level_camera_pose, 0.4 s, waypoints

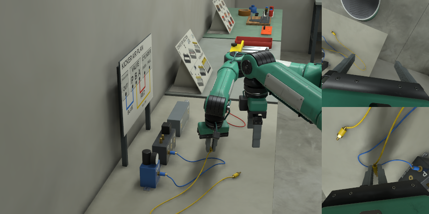R 180 850 1562, -4 97 24, -99 0 -17, 12. L 257 590 1170, 0 100 0, -7 0 -100, 110. Base. Camera 936, -1 39 92, 100 2 0
R545713641496597524401500483012 L564648543500600500493500400110 B500500500

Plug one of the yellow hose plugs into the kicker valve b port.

R535713650483597517428500430000 L564648542
